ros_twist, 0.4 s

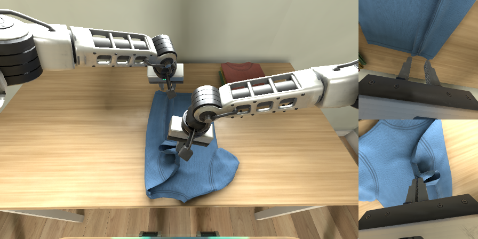R 338 -4 860, 0 25 -97, 7 96 25, 3. L 573 42 892, 38 0 -93, 0 100 0, 31. Base. Head 0 54. Camera 113 0 1324, 58 0 -81, 0 -100 0

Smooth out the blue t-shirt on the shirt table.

right_twist: {linear: {x: -0.006, y: 0.003, z: -0.021}, angular: {x: 0.01, y: 0.16, z: -0.60}}
right_gripper: {position: 0.000}
left_twist: {linear: {x: 0.000, y: 0.000, z: 0.000}, angular: {x: 0.00, y: 0.00, z: 0.00}}
left_gripper: {position: 0.031}
cmd_vel: {linear: {x: 0.000, y: 0.000}, angular: {z: 0.000}}
head: {pan: 0.00, tilt: 0.00}
